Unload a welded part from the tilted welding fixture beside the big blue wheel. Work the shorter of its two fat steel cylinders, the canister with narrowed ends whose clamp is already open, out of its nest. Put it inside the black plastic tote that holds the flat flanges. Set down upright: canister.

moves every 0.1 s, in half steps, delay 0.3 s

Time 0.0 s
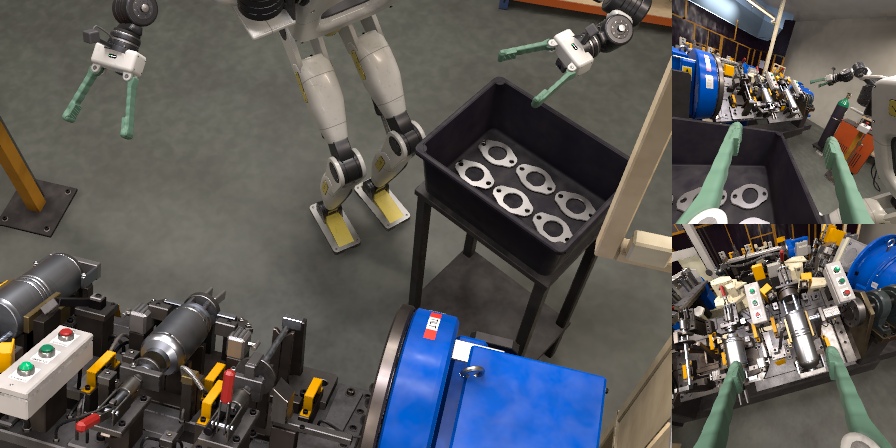C556 R371819522468550419408505539124e360797646 L592841571411507454454485587124e660861678

hold
R501506492
R503514478503498497500
R506528458508494496500
R511544436511492493500
R516552421511490491500
R521556412511490491500
R525558413511490491500e488514403
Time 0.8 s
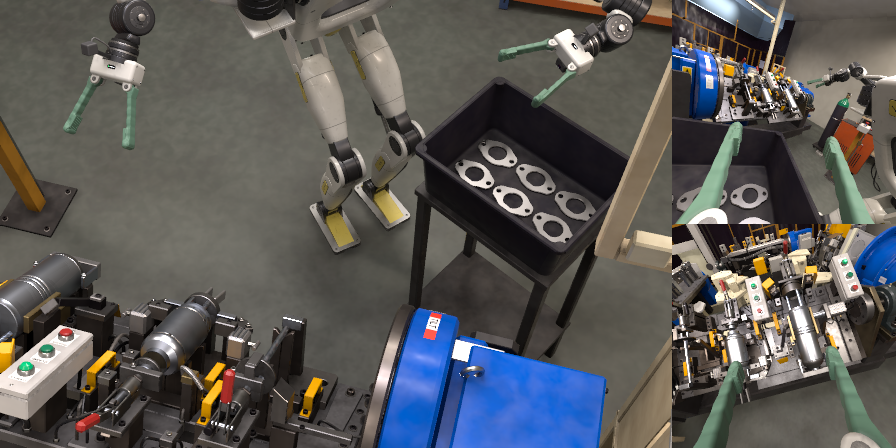C556 R371823516472553420407505536124e359797641 L593841571411507454454485587124e660861678

R528556415511490491500
R530554415511490491500
R534554417511490491500
R539554416511490491500
R541554415511490491500e513520405
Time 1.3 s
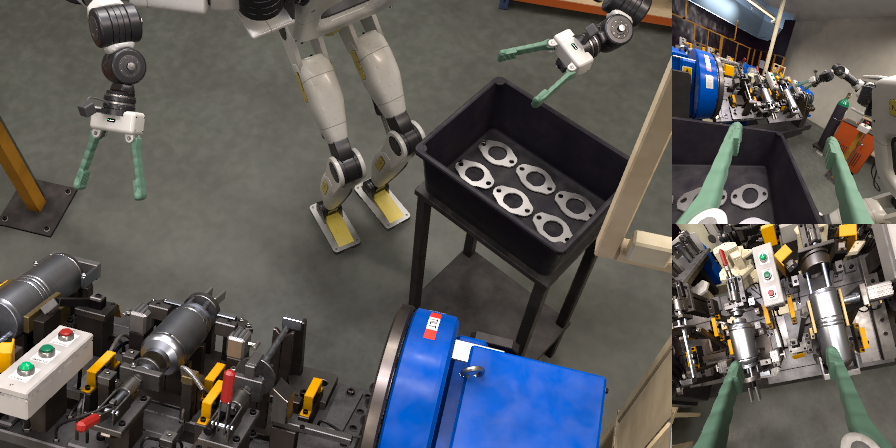C556 R378840490486565426404511527124e355798611 L592841571411507454454485587124e660861678

R544554418511490491500
R547552421511490491500
R551552424511490493500
R555550423509490492500
R554548427509492492500
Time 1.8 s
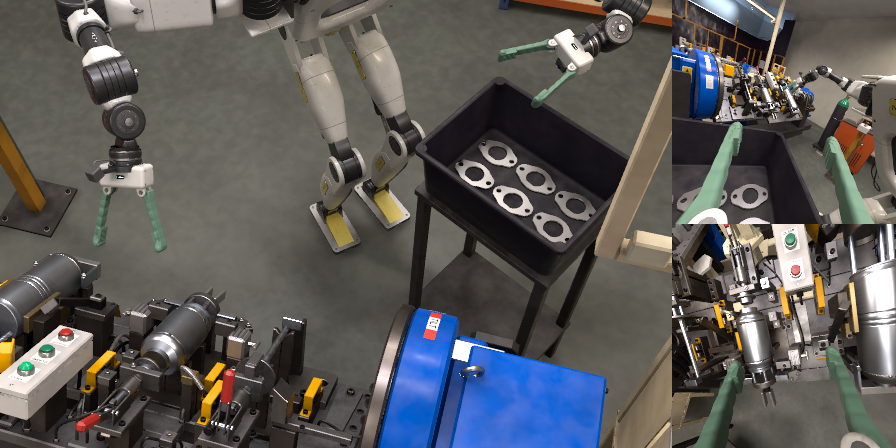C556 R389855467499575433403516520124e359802585 L592841571411507454454485587124e660861678

R552546431509492492500
R546536444508492494500
R534524463506496496500
R517512480
R506504494
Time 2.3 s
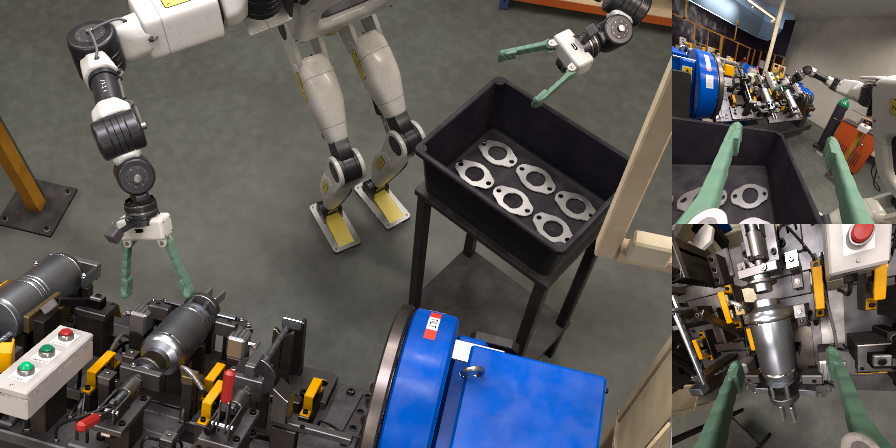C556 R402867450509580440403521513124e367807566 L592841571411507454454485587124e660861678

hold
R499500502500498500500
hold
R500500500
hold
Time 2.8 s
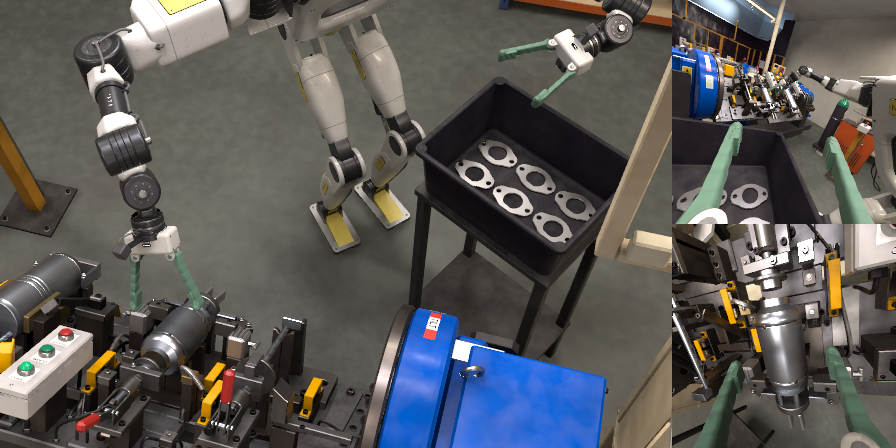C556 R406869446511581442403522513124e372809559 L592841571411507454454485587124e660861678

R502506494
R502518488
R505534478500502500500
R507548466
R508552463
R506546468498500499500
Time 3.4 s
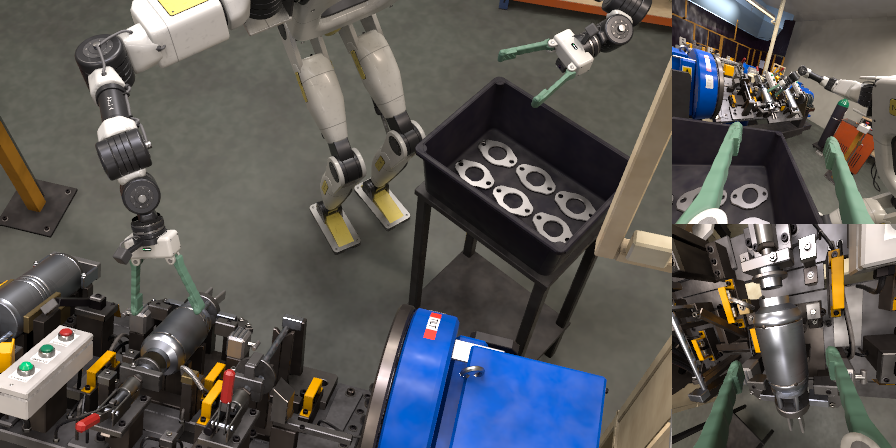C556 R406872444511581442403522512124e372810558 L592841571411507454454485587124e660861678

R506534477
R504526482
R503518486
R501512492
R501506496
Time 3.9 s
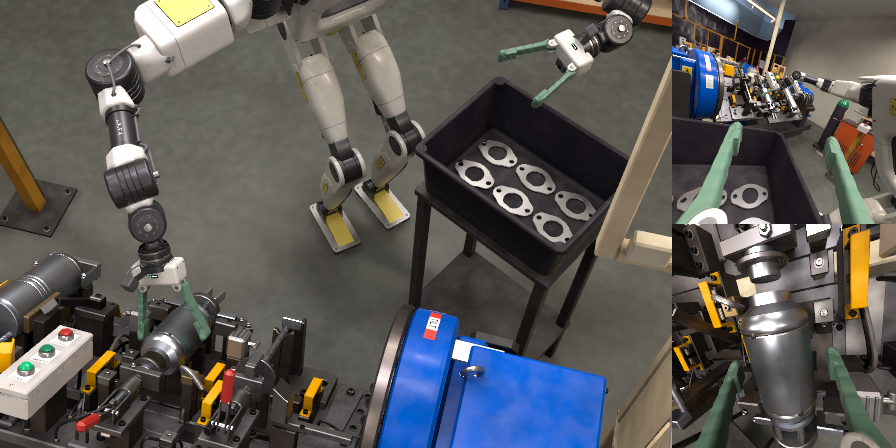C556 R408885436511581442403523513124e378815551 L592841571411507454454485587124e660861678

R501502498
hold
R500500500500500500460
R500500500500500500460
R500500500500500500460
hold
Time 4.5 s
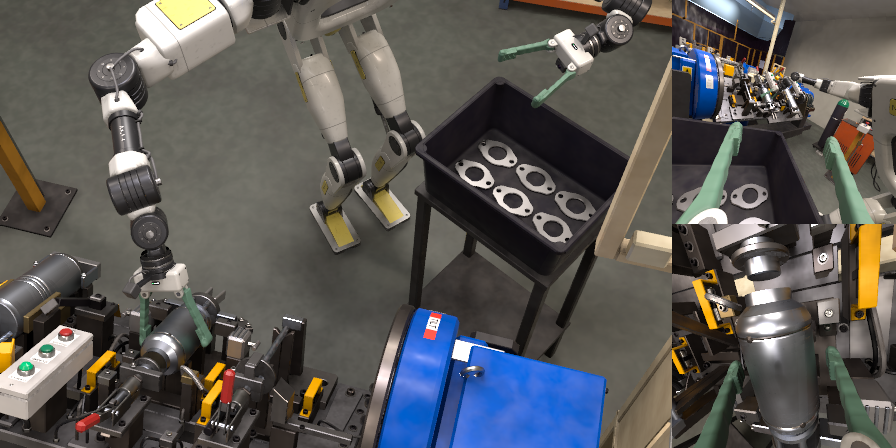C556 R408886434511580442403523513124e379816550 L592841571411507454454485587124e660861678

R500500500500500500460
R500500500500502500460
R498500499500502500460
R498500499500502500490
R498500499500502500490
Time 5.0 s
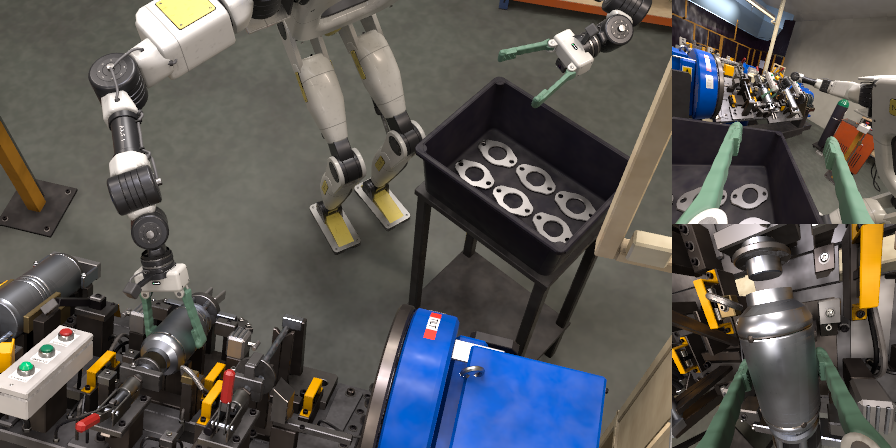C556 R408886434511580442403523513092e379816550 L593841571411507454454485587124e660861678

R498500499500502500490
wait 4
R496496499
R496492499
R497480501
R499466504
R504446514
R512432527
R516418541498498499500
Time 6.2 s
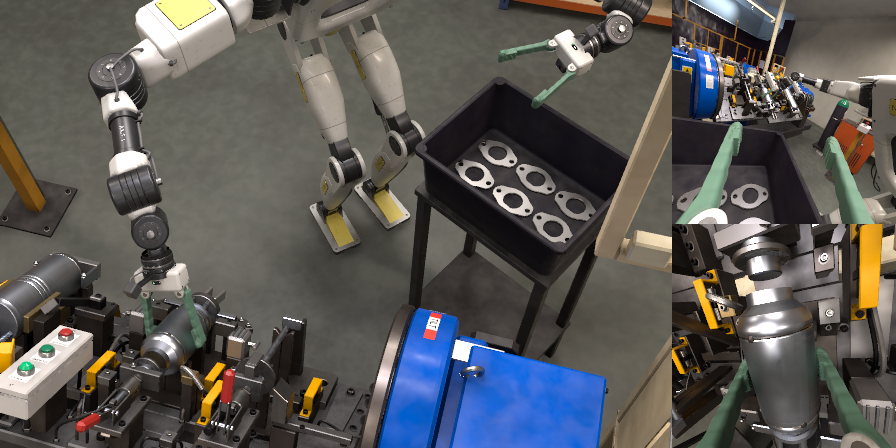C556 R408885434510581442403522513092e379815551 L592842570411507454454485587124e660861678

R522416547
R540424545497492497500
R560438541496486499500
R581450535492482497500
R597460530491478497500 L503500499
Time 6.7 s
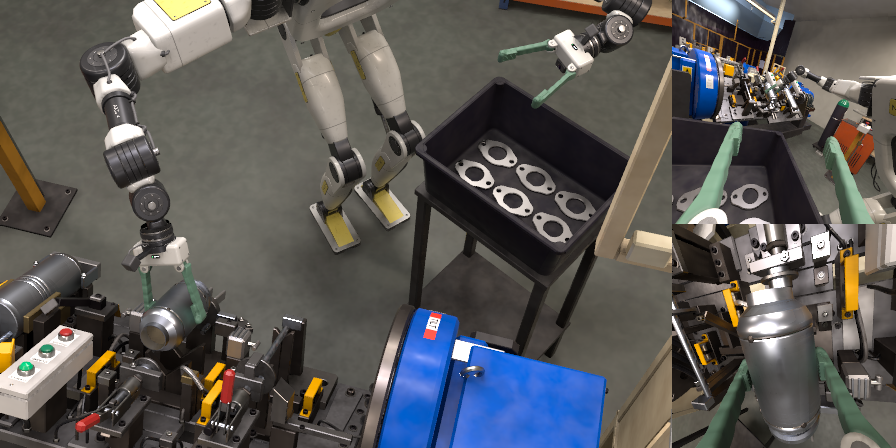C556 R411870442511580441403522513092e375811555 L592841570411507454454485587124e660861678

R604468530491474497500 L509494492503502503500
R604468530491474497500 L520488479508504507500
R604468530491476497500 L533480458515508513500
R602468530491476497500 L545472441520512517500
R596470528491476497500 L547468434520512515500
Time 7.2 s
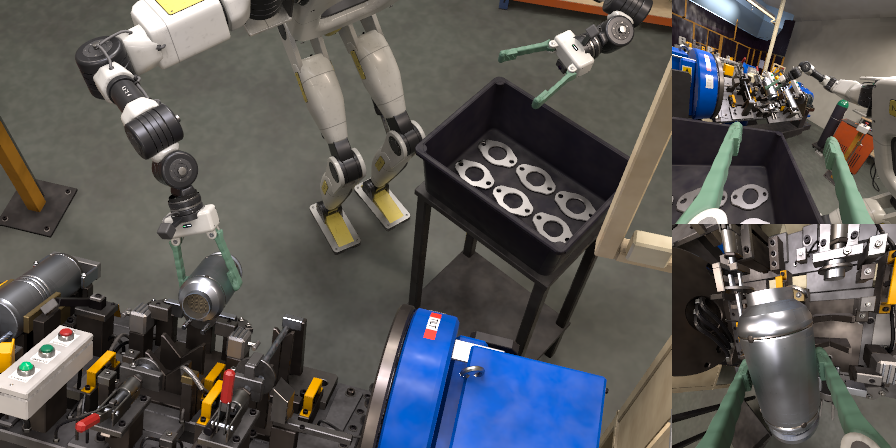C556 R432860451522576439403524495092e373810557 L593841570411507455454484587124e660860677

R588472527491478497500 L545466435521510513500
R581472529492480497500e513498481 L537468439520510511500
R575474527492480497500e514494484 L532470443518508508500
R576472525492480497500 L527472446518508508500
R564478523494484498500 L520474454515506505500
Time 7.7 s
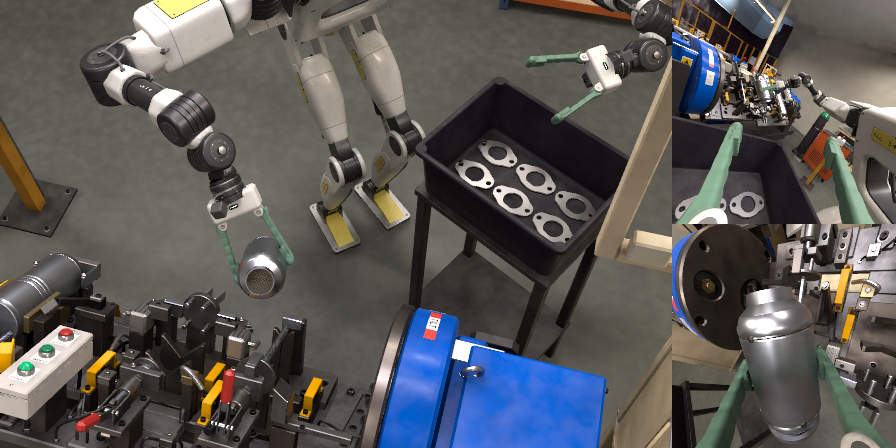C556 R461853459538570439408524470092e377811552 L605833552406500466468461586124e662844650

R549482518494488498500 L513478460512504502500
R540484518496490499500 L509480465511502499500
R539482517496490499500 L509480467511502499500
R541482516496490499500 L509482465511502499500
R554482520494486498500 L507476454512502496500e468428456
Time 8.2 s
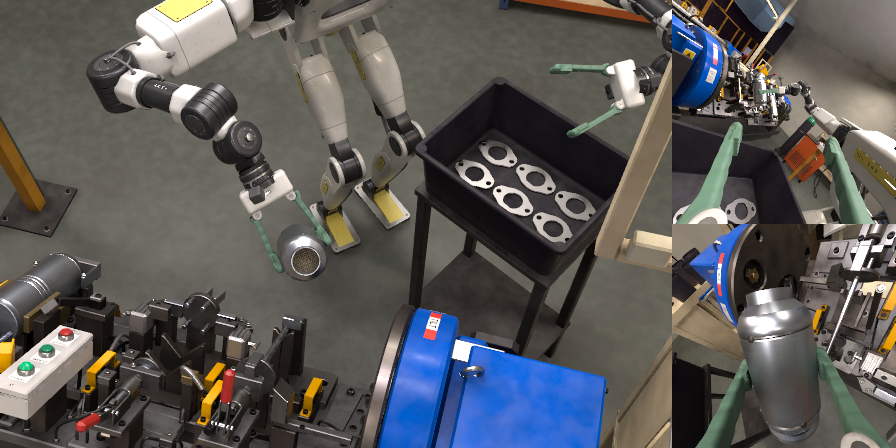C556 R478849464548566442414523455092e381811548 L610826539404499472477447582124e658821631

R568478525492484497500 L503468442515502492500e459432453
R579472528492480497500 L494462437518502489500e446438448
R589470532492478497500 L480462434521500482500e434438440
R596470536491476497500 L466464436520496477500e425442441
R597472537490476499500 L456466443518490472500e432440456
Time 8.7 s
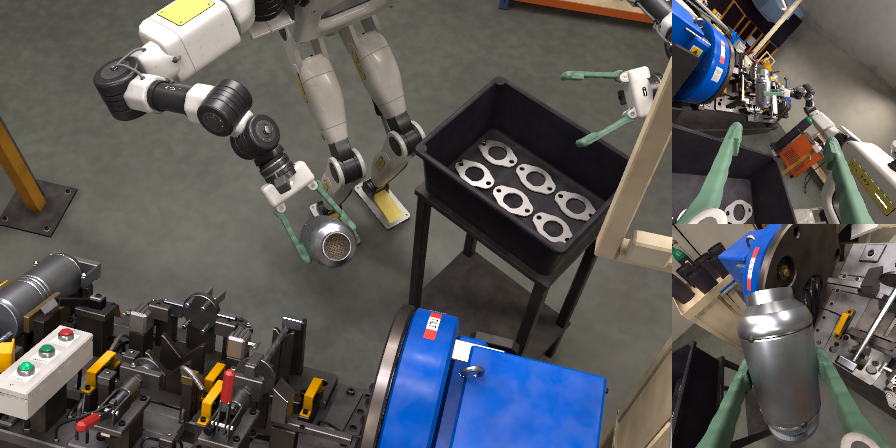C556 R491846468555563445419522445092e385812544 L612820528403505475477439576124e650805620

R596470536490476499500 L451470452514488471500
R597468539491476497500 L449474462514488471500
R597468539491476497500 L449478468513486468500
R597470539491476497500e561498468 L448480472512486470500
R595470538491476497500e563496470 L447480476512486470500
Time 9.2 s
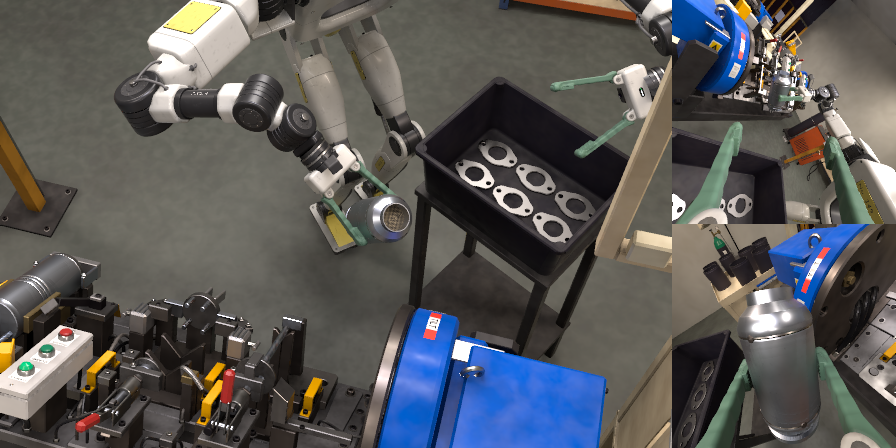C556 R520839477568557454435517425092e401814532 L601810511409533474458434563124e629786606

R595470538489476496500e564498473 L446482478510484470500
R592468539489476496500e565496475 L446480480509484472500
R590472540491478497500e562494478 L449482483511484472500
R578474532492482497500 L454482485508484475500
R553480524494486498500 L465488491506488483500
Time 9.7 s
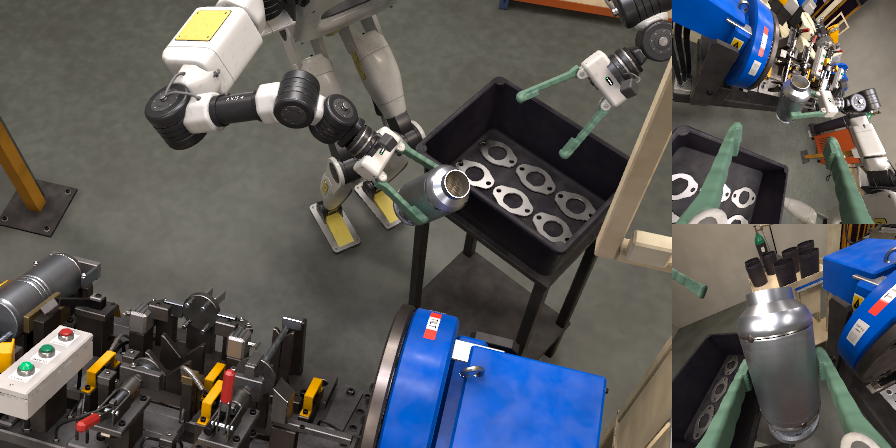C556 R547832487578552466455510411092e418814524 L587805504426559467433444549124e615772604

R531486515496492499500 L480494496503494491500
R511490506
R501494503501498498500 L497498501
L499500502500498500500
R497494503500500500500
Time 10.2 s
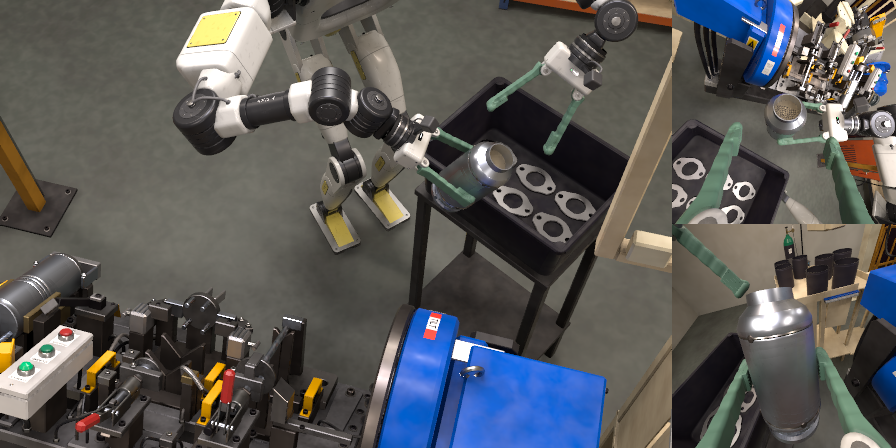C556 R563828493583550474467505406092e429813521 L578802501440572465421453538124e605766603

hold
hold
hold
R497494501
L497498503
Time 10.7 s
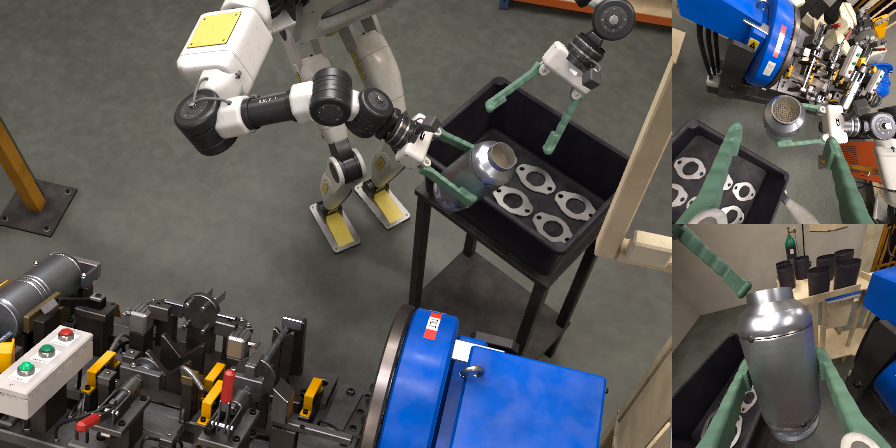C556 R563828493583549474467506406092e429813521 L578802501441572464420453537124e605766603

R497492503
hold
hold
hold
Le506496506
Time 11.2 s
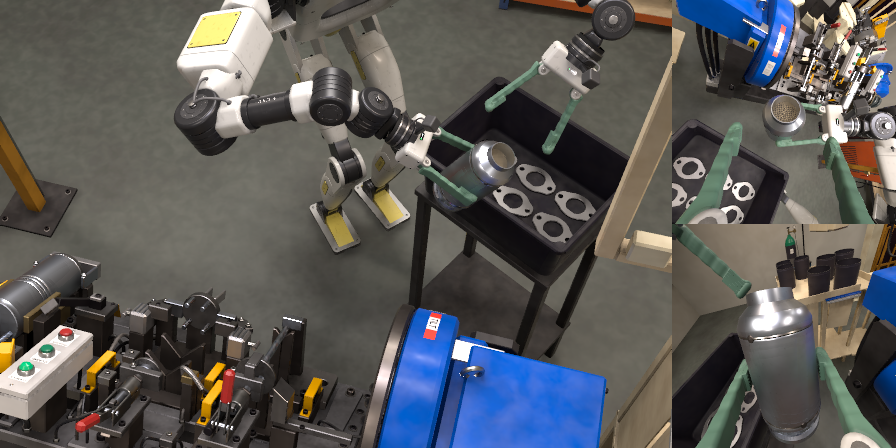C556 R563828493583549474467506406092e429813521 L578802501441572464420453537124e605766603

Le518494510
L501498503e525492515
Le525492515
Le523492514
L497500501e521494513
L489512494e511502506
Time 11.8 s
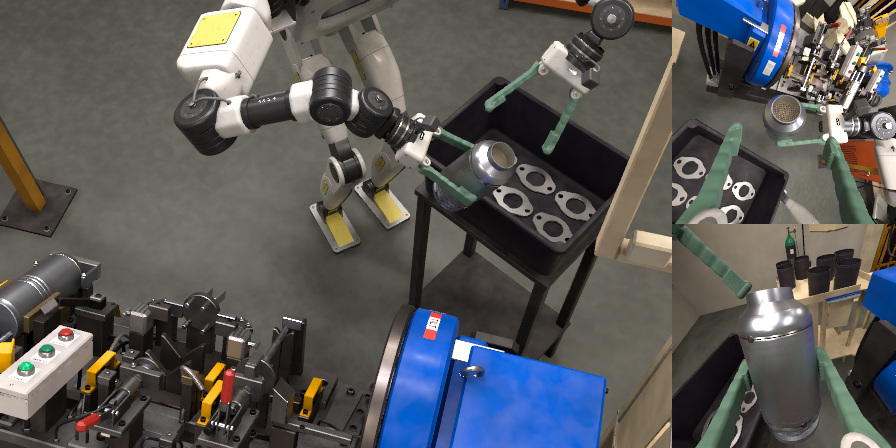C556 R563828493583549474467506406092e429813521 L578802501441572464420453537124e608765605

L479524487
L465542478
L456552473
L454556472
L458550473
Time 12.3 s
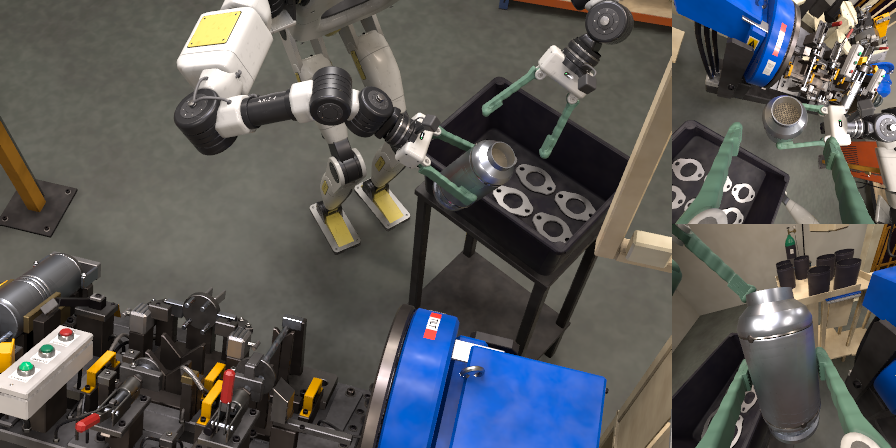C556 R563828493583549474467506406092e429813521 L575805499441572464420453537124e611766605

L466538480
L477528488
L485516493
L489512494
L494506498
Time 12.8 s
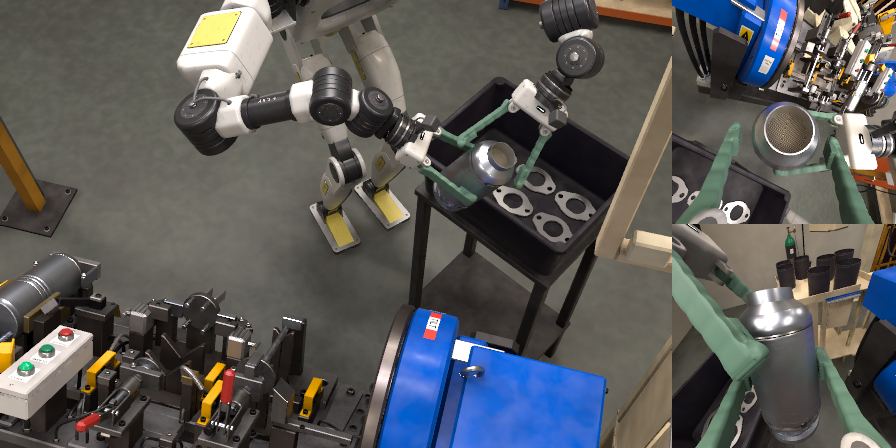C556 R563828493583549474467506406092e429813521 L564819492441572465420453537124e606774599

L497502501
hold
L499498502498500499460
L499498502498500499460
L499498502500500500460
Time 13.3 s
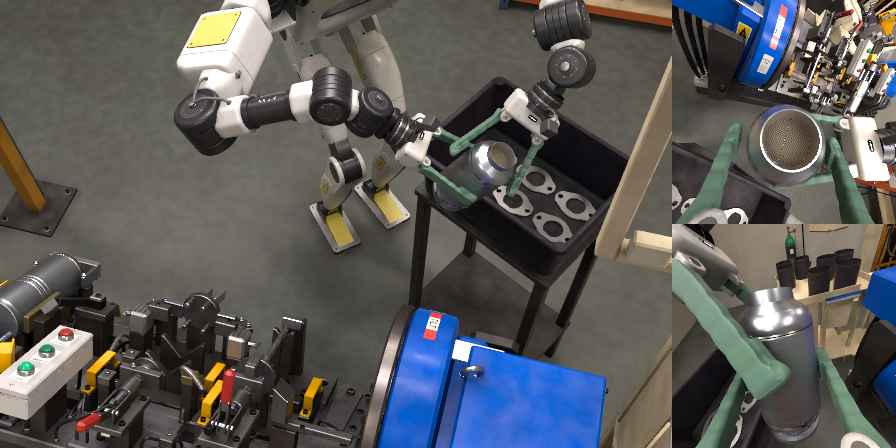C556 R563828493583549474467506406092e429813521 L562821491441572464420453537124e605775599

L499498502500500500460
L499498502500500500460
L499498502500500500460
L499498502500500500490
L499498502500500500490
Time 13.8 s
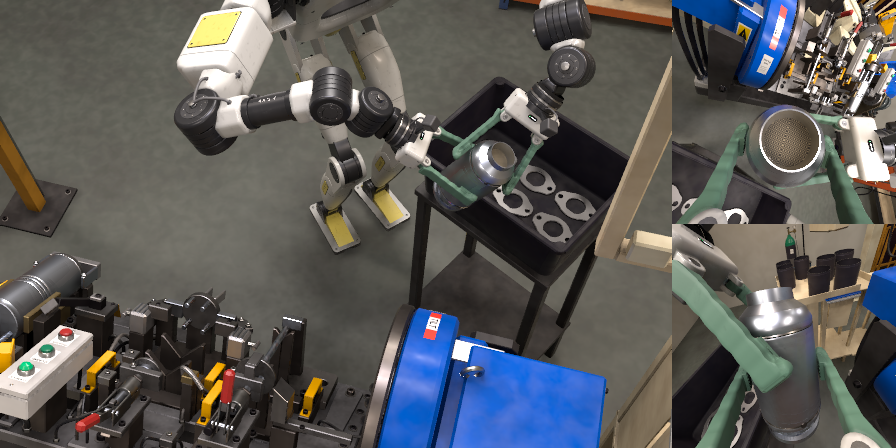C556 R563828493583549474467506406092e429813521 L562821491441572464420453537100e605775599

L499498502500500500490
hold
hold
hold
hold
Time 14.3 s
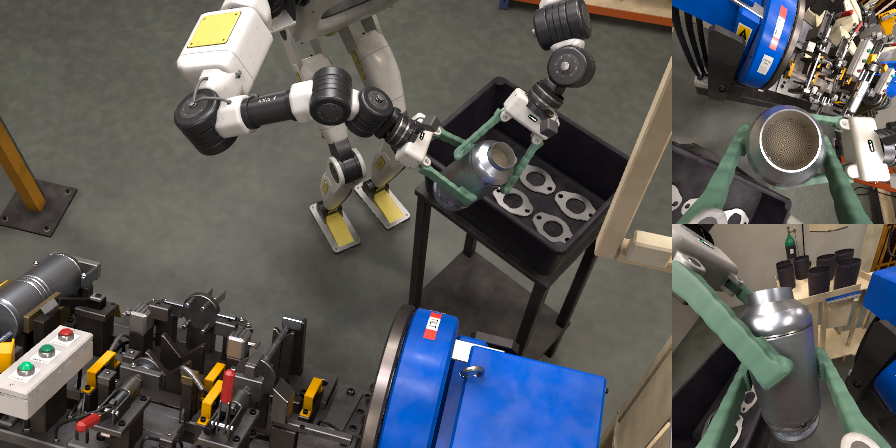C556 R563828493583549474467506406092e429813521 L562821491441572464420453537099e605775599

R499500502500500500532
hold
R499498502
hold
hold
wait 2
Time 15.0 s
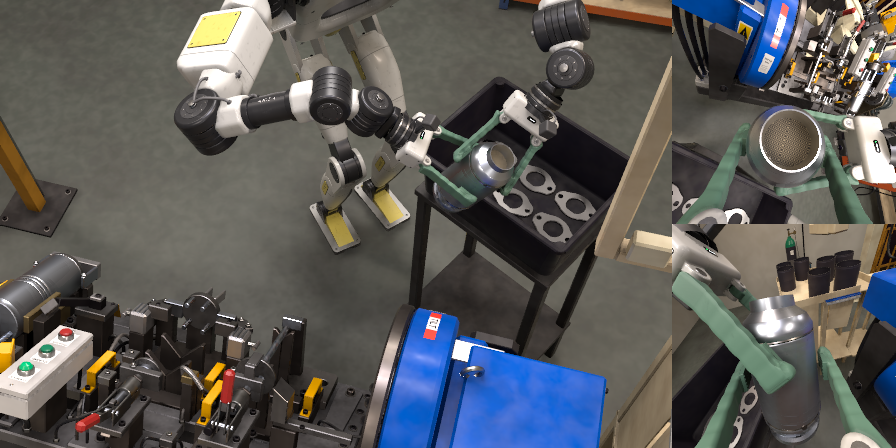C556 R563828493583549474467506406115e429812521 L562822491442573464420454537099e605775599

hold
R492498504 L504494506
R483490507 L511496510499502497500
R466478512 L525504521494504492500
R448468518 L538512532492504485500
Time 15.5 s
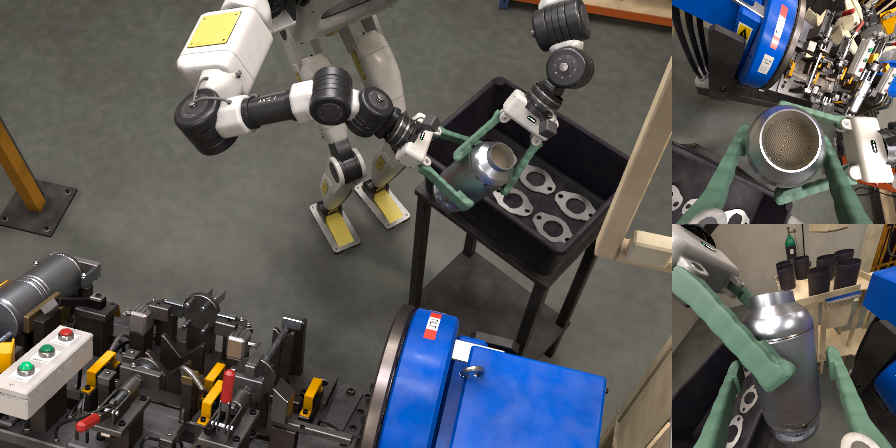C556 R563828493583549474467506406124e429813521 L562822491441573464420454537099e605775599

R434460522 L556518542490506480500
R429456525 L566524549489508475500
R439462520 L573528554488508473500
R457474515 L575528554486510472500
R478486509 L570526549487510475500
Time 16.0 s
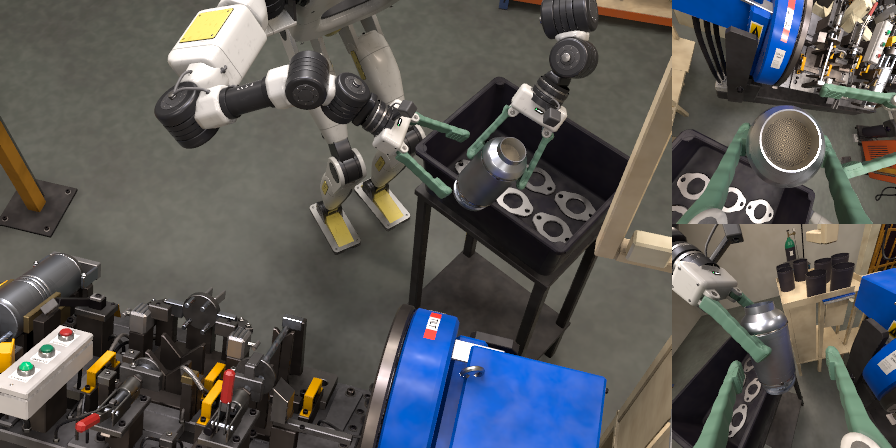C556 R550821497583549474467506406124e419810524 L572827497451578460415469543099e617772605

R492494504 L559522543490508480500e546484547
L544514532492506485500
L528506522495504490500
L513500513497502495500
L504494506
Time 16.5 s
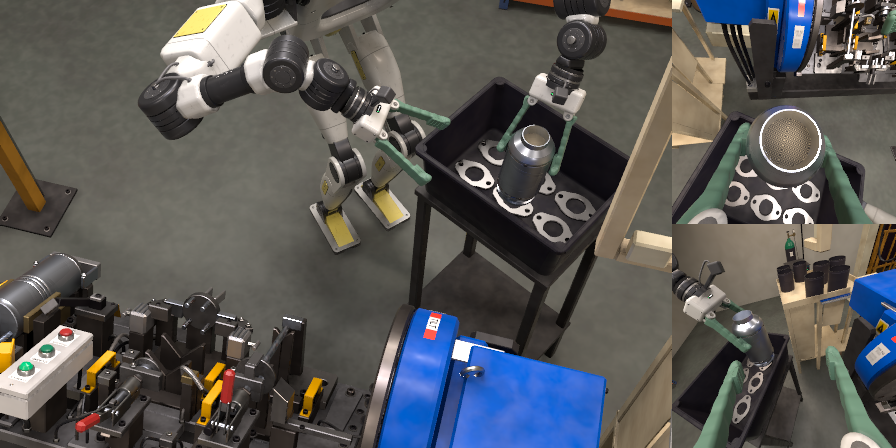C556 R542816500583549474467506406124e411807527 L592836510468582452415497552099e637768621

hold
hold
L501506503
L501524503
L501552503499498497500
L499572502
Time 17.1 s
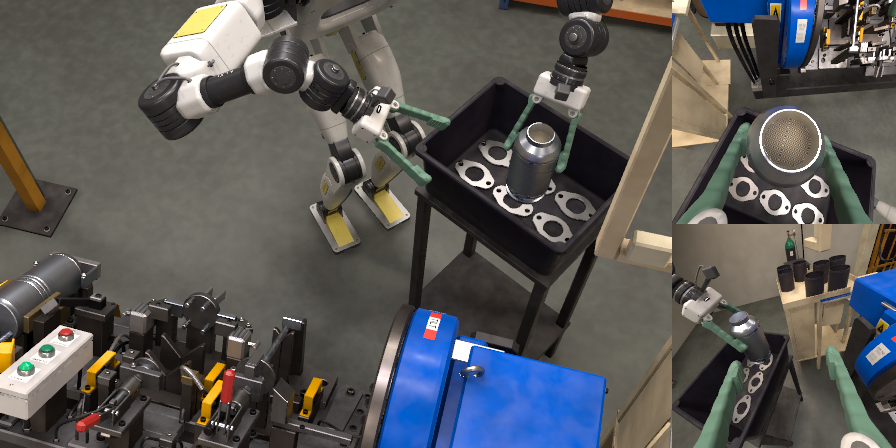C556 R542816500583549474467506406124e411807527 L593837511470582452415500553099e639768622

L499584504
L501586503
L501584503
L501578504e506538489
L501566504
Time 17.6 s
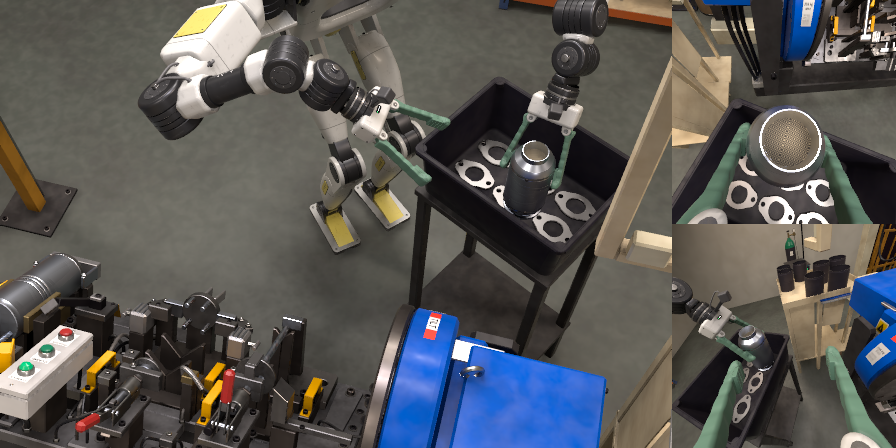C556 R542816500583550474467506406124e411807527 L594854511471582451415501552099e642776620

L499550504
L499534502
L499524502
L501518503
L501514504
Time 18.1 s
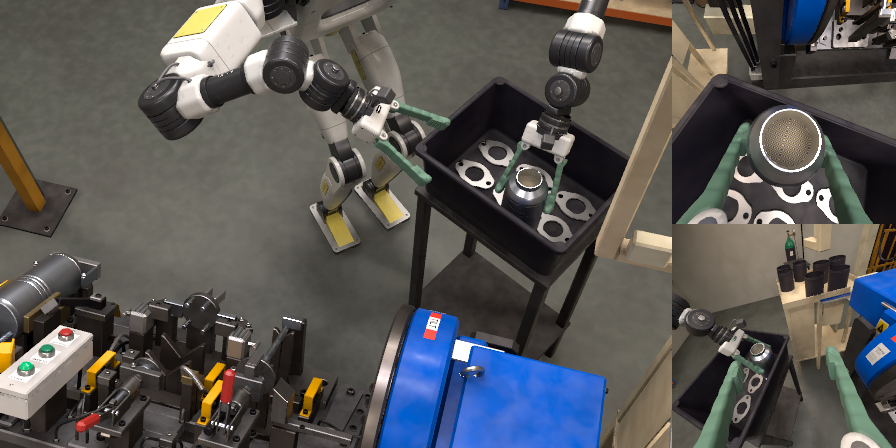C556 R542816500583550474467506406124e411807527 L594875511471582451415501552099e643788617

L501508503
L499504504
hold
hold
L499502502
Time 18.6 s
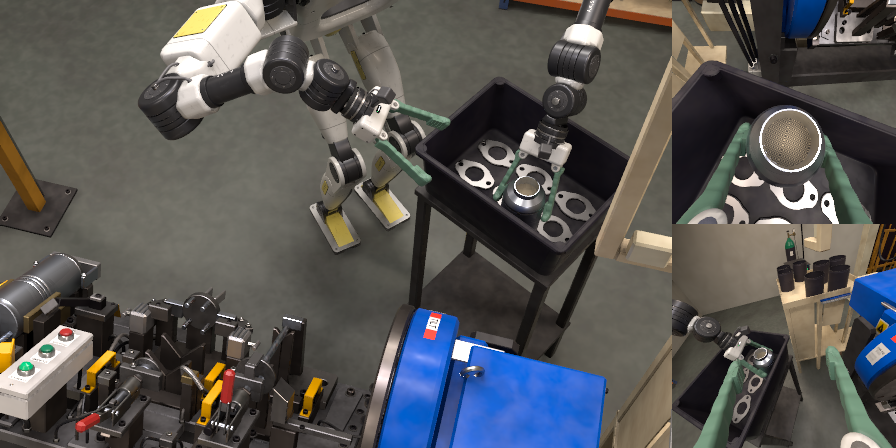C556 R542816500583549474467506406124e411807527 L594882511471582451415501552099e644792616

hold
L499502502501500498514
hold
hold
hold
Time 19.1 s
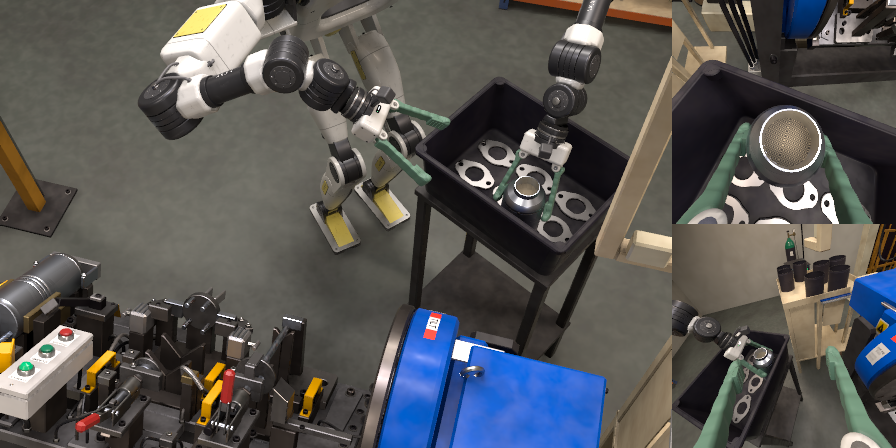C556 R542816500583549474467506406124e411807527 L594882511471582450415501552099e644792616

L501498503
L504488506
L507472511
L511446518
L513422525
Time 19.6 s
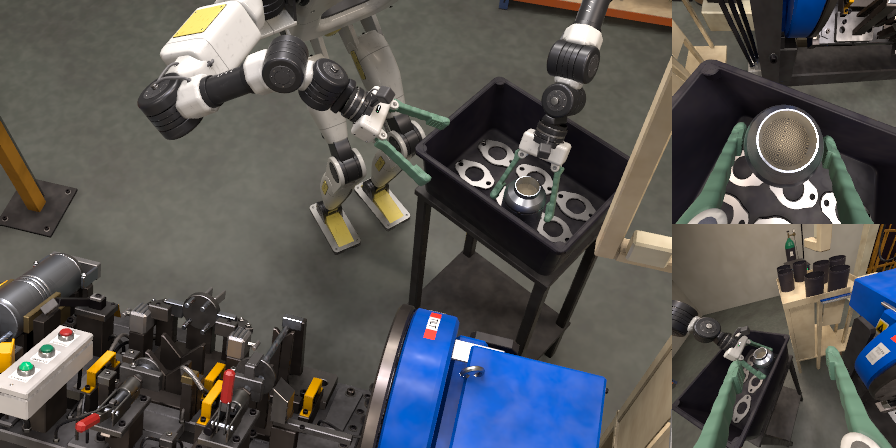C556 R542816500583549474467506406124e411807527 L594882512471582451415502552113e644792616

L515412526e510440535
L515410526e506442534
L513410523e506450534
L511416523502502501511e504454533
L509434516
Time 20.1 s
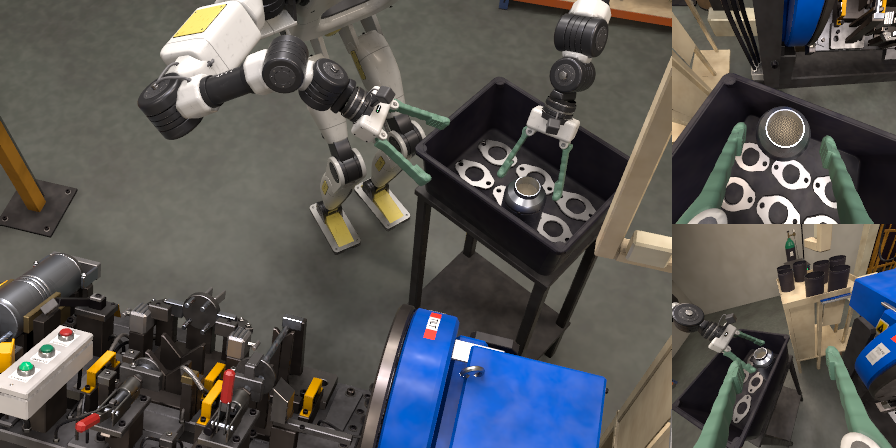C556 R542816500583549474467506406124e411807527 L597863517472582450415502552113e648779625

L507458511
L503480503
hold
hold
hold
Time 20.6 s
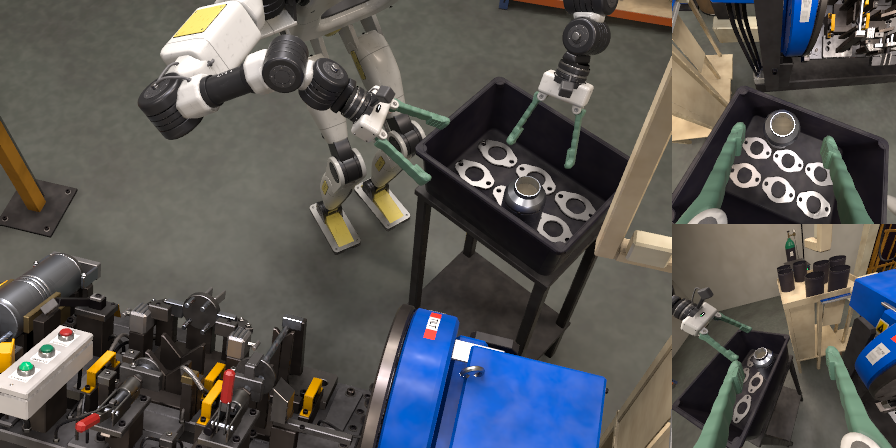C556 R542816500583549474467506406124e411807527 L600846522471582451415502553124e648771631

hold
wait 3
L501502498
hold
hold
hold
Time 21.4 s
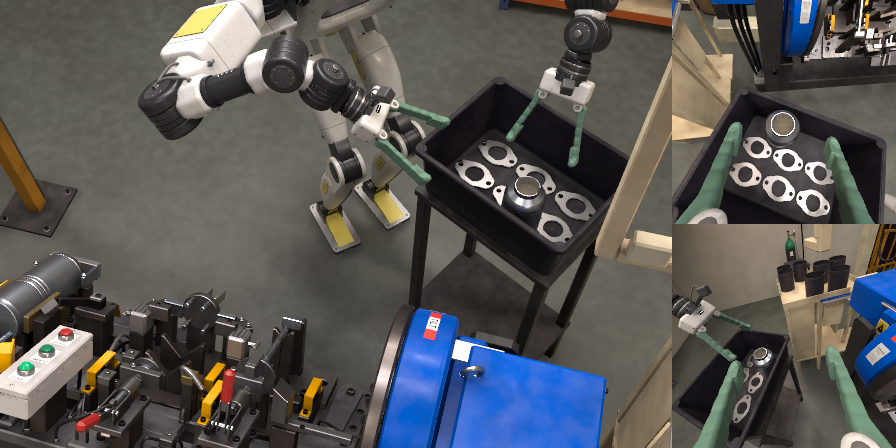C556 R542816500583549474467506406124e411807527 L600846522471582451415501553124e648771630

hold
hold
hold
hold
hold
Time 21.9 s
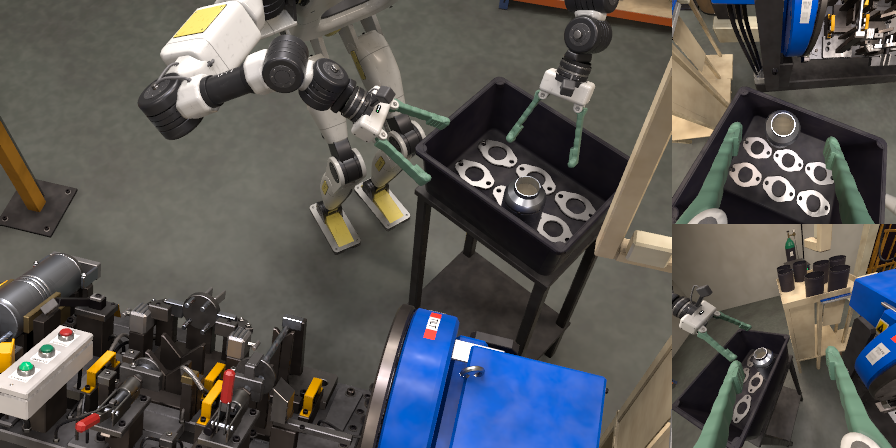C556 R542816500583549474467506406124e411807527 L600846522471582451415501553124e648771630

hold
hold
hold
hold
hold
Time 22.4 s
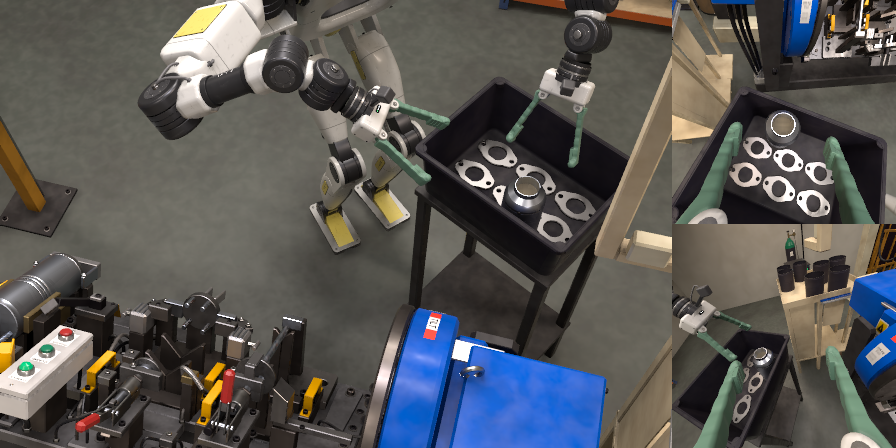C556 R542816500583549474467506406124e411807527 L600846522471582451415501553124e648771630

done
